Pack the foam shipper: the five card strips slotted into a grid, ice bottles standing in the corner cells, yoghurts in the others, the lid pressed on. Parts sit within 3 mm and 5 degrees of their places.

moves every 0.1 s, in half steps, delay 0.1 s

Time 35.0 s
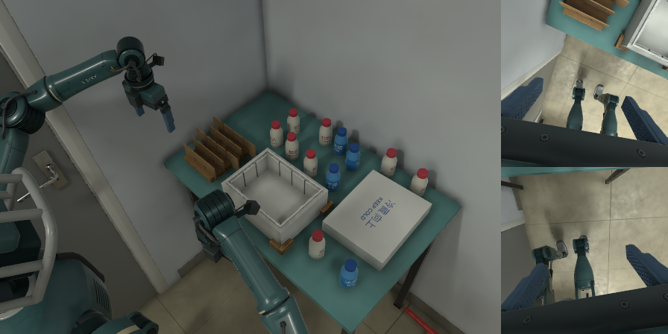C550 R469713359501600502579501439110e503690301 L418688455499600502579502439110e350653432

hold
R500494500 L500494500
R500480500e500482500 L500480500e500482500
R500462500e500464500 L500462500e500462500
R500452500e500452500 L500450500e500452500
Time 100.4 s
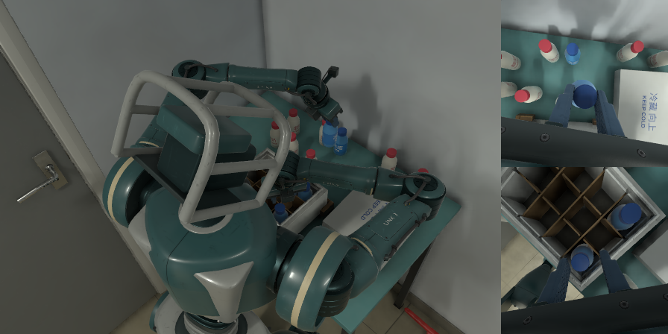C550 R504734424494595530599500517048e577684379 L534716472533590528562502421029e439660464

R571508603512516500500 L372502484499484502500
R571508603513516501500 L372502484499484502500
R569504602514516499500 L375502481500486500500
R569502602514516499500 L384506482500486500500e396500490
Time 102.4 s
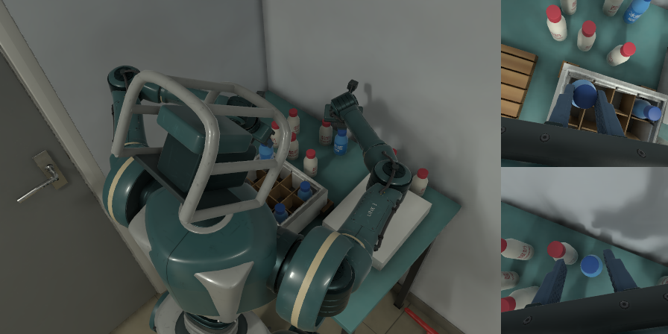C550 R555740497512581558598501479052e561689392 L491727466528590533574502433029e404664465

R502552497 L498560499
R501540498 L497566501
R498532499 L498564499
R499526497 L500554500
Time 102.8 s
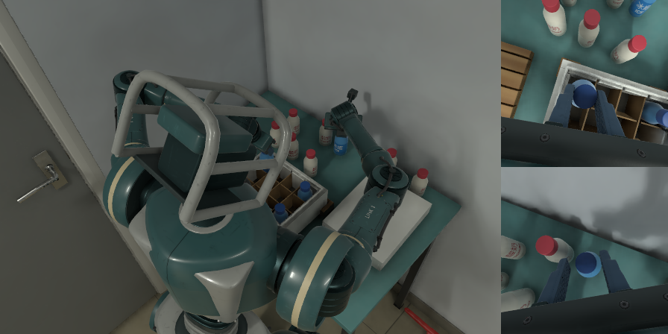C550 R555749496512581558598501478042e560693391 L491738467528590533574502433029e406669466

R501516498 L502538501
L502528501
L500514500
hold
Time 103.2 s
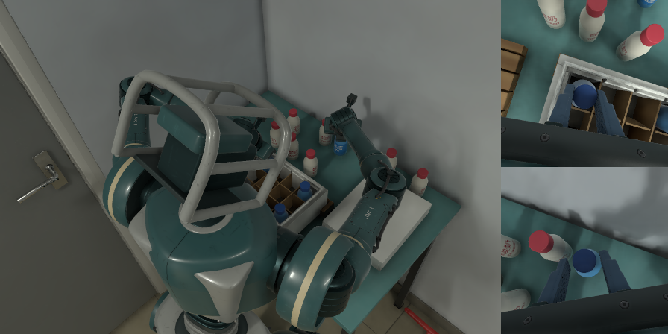C550 R555752496512581558598501478042e559694391 L491747467528590533574502433029e407674467

hold
R500500500500500500460 L500502500500500500515
R500500500500500500460 L500502500500500500513
R500500500500500500461
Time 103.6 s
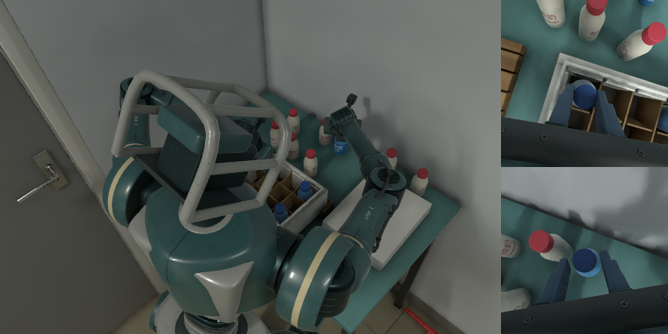C550 R555752496512581558598501478034e559694391 L491748467528590533574502433034e407674467

hold
hold
hold
R501470498 L500470500e494476499
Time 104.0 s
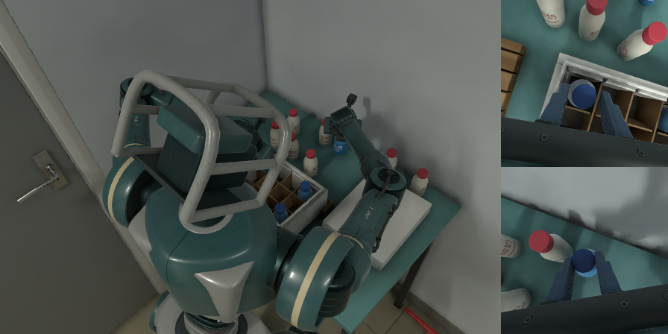C550 R555752496512581558598501478029e559694391 L491748467528590533574502433042e407674467

R502436497 L500442504
R499396497 L512422527
R493380496 L527430558500498500510
R480374491500498500500e518444496 L538458592500494500500
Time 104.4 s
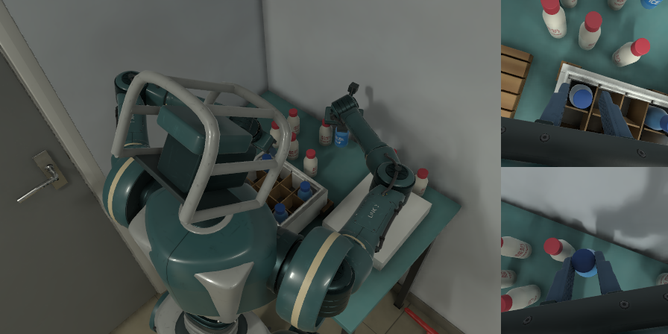C550 R555738495512581558598501478029e563689391 L493736470528590533575502433042e406669466

R461386480500494500500e517452494 L544490611500492500500
R429422463500486500500 L549504621500492500500e555504508
R401460447500478500500 L555506624500492500500
R384486438500474500500 L556506622502494501500
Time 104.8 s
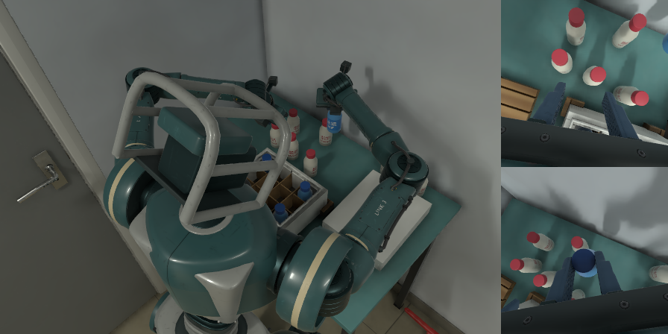C550 R541717488507581559599501487029e568678388 L504733497525590534578501438052e418668467

R377496434500474500500e509506491 L551510618502494501500
R375500433499474502500e501510498 L545510609501494498500
R377502434499474502500 L537516594501494498500
R376502436500474500500 L523526561
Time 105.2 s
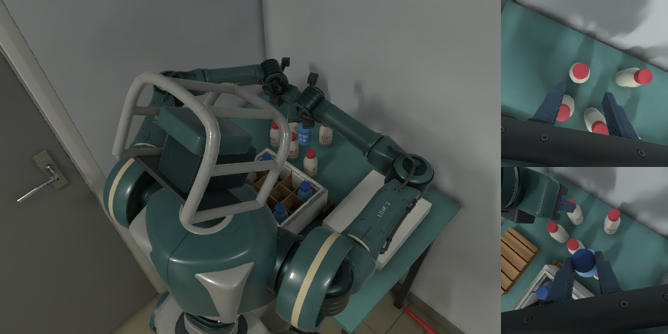C550 R519717476497581559600501503029e569679387 L513735517524591535581501441052e431672467

R375506433500476500500 L511536529503498499500
R374502435500476500500 L501526510
R375500433499474502500
R377498434499474502500 L500502500
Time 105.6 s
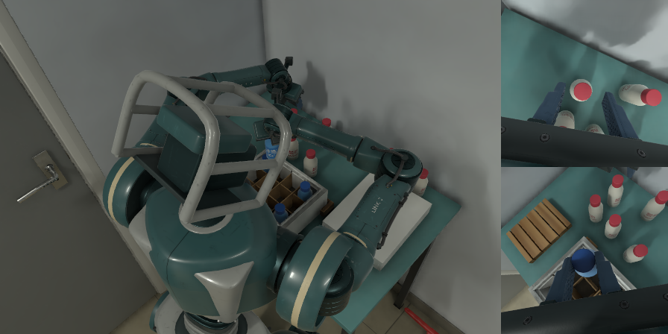C550 R490717461486581557597501523029e562678392 L515740523524590536581501442052e439677466

R385502436500476500500
R414520450500482500500
R445540467500488500500e475530511
R476552482
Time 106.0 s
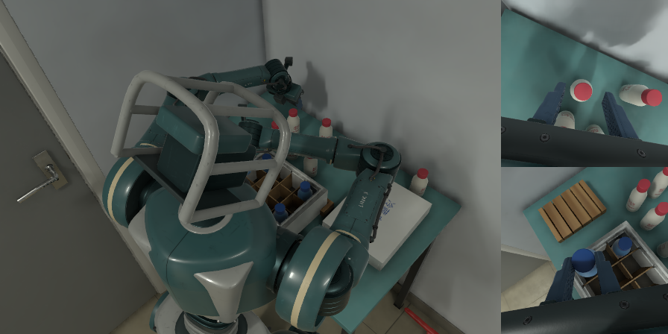C550 R471721451478581555593501536029e554680397 L515740523524590536581502442052e439677466

R493552492
R499534497 L500500500
hold
hold
